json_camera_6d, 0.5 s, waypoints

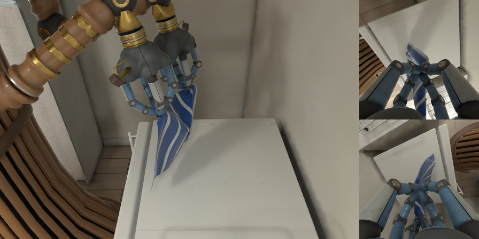R -56 -29 748, 25 81 53, -38 -43 82, 0, tips 0 -13 174, 12 -1 174, 1 5 169, -12 1 173. L 15 -112 907, 26 80 54, 89 -41 19, 3, tips 0 13 175, 8 2 171, 0 -9 172, -12 -2 174. Camera 768, -5 -78 -62
{"right": {"position": [-0.056, -0.029, 0.748], "rotation": [-0.891, 0.410, -0.196, -0.377, -0.427, 0.822], "gripper": 0.000, "thumb": [0.000, -0.013, 0.174], "index": [0.012, -0.001, 0.174], "middle": [0.001, 0.005, 0.169], "ring": [-0.012, 0.001, 0.173]}, "left": {"position": [0.015, -0.112, 0.907], "rotation": [-0.377, -0.427, 0.822, 0.890, -0.413, 0.194], "gripper": 0.003, "thumb": [0.000, 0.013, 0.175], "index": [0.008, 0.002, 0.171], "middle": [0.000, -0.009, 0.172], "ring": [-0.012, -0.002, 0.174]}}

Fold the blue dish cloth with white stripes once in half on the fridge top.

{"right": {"position": [0.025, 0.021, 0.747], "rotation": [-0.910, 0.327, -0.254, -0.398, -0.519, 0.757], "gripper": 0.000, "thumb": [0.000, 0.000, 0.165], "index": [-0.010, 0.000, 0.159], "middle": [0.000, -0.008, 0.160], "ring": [0.010, 0.000, 0.159]}, "left": {"position": [0.096, -0.071, 0.901], "rotation": [-0.399, -0.517, 0.758, 0.910, -0.323, 0.258], "gripper": 0.000, "thumb": [0.000, 0.001, 0.166], "index": [-0.008, 0.000, 0.160], "middle": [0.000, 0.008, 0.160], "ring": [0.008, 0.000, 0.160]}}
